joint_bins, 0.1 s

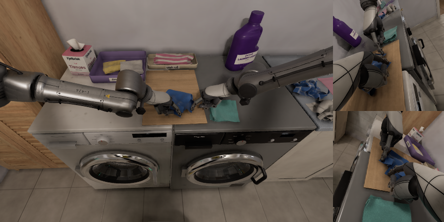R joints 95 62 -121 113 99 -11 -11, 601 -183 16, 0 0 -100, 37 93 1, 0, tips 27 85 102, 32 118 131, 6 43 71, -11 41 63. L joints 73 49 -91 117 53 -37 34, 567 12 15, 1 -1 -100, -41 91 -1, 0, tips 27 -85 102, 32 -121 131, 6 -44 70, -11 -40 63. Torso joints 706. Base. Head 0 49. Camera 134 -1 551, 66 0 -75, 0 -100 0

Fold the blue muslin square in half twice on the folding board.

128 128 128 128 128 128 129 0 128 128 128 128 128 128 128 128 128 128 128 128 128 129 128 129 128 129 127 0 128 128 128 128 128 128 128 128 128 128 128 128 128 128 128 128 128 128
